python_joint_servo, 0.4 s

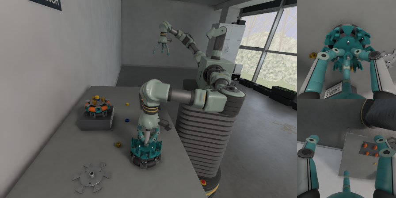R joints 139 51 -112 84 -117 142 67, 450 -370 365, 0 0 -100, 0 100 0, 142, tips 0 -82 147, 71 41 147, -71 41 147. L joints 81 89 -78 89 -128 111 61, 365 618 86, 2 3 -100, -11 99 3, 17, tips 0 20 145, 12 -6 145, -14 -7 145. Torso joints 339. Base. Camera 286 1110 513, 16 -90 -41, -98 -20 7
right.servo_j([2.426, 0.892, -1.962, 1.469, -2.050, 2.471, 1.165])
right.gripper.move(0.142)
right.move_thumb(0.000, -0.082, 0.147)
right.move_index(0.071, 0.041, 0.147)
right.move_middle(-0.071, 0.041, 0.147)
left.servo_j([1.408, 1.546, -1.367, 1.549, -2.235, 1.935, 1.058])
left.gripper.move(0.017)
left.move_thumb(0.000, 0.020, 0.145)
left.move_index(0.012, -0.006, 0.145)
left.move_middle(-0.014, -0.007, 0.145)
torso.move(0.339)
base.move(0.000, 0.000, 0.000)

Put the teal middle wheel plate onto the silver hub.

left.servo_j([1.385, 1.547, -1.378, 1.549, -2.211, 1.886, 1.082])
left.gripper.move(0.002)
left.move_thumb(0.000, 0.008, 0.139)
left.move_index(-0.002, 0.001, 0.137)
left.move_middle(0.004, 0.003, 0.135)
